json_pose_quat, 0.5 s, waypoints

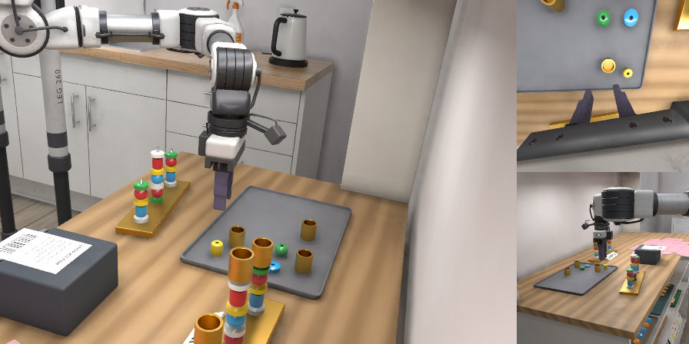R 732 31 86, -1 0 -100, 39 -92 0, 37. Base. Camera 1141 -587 436, -45 81 -37, 85 52 9
{"arm": {"position": [0.732, 0.031, 0.086], "rotation": [0.002, -0.980, -0.200, 0.003], "gripper": 0.037}, "base": [0.000, 0.000, 0.000]}

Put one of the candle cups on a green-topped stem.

{"arm": {"position": [0.771, 0.026, 0.059], "rotation": [0.002, -0.980, -0.200, -0.001]}}
